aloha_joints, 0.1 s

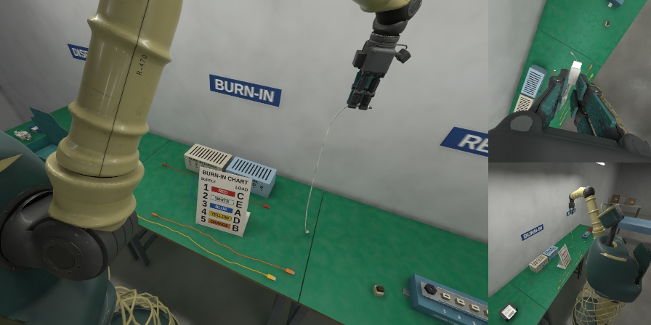R joints 159 14 -57 84 10 -72 37, 508 -821 678, 0 0 -100, -99 13 0, 15. Torso joints 825. Base. Camera -126 -536 945, 76 4 -65, 10 -99 5
[2.769, 0.249, -0.991, 1.459, 0.177, -1.256, 0.645, 0.13, 0.825, 0.000, 0.000, 0.000]

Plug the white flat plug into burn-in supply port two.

[2.782, 0.194, -0.928, 1.531, 0.173, -1.229, 0.589, 0.00, 0.825, 0.000, 0.000, 0.000]
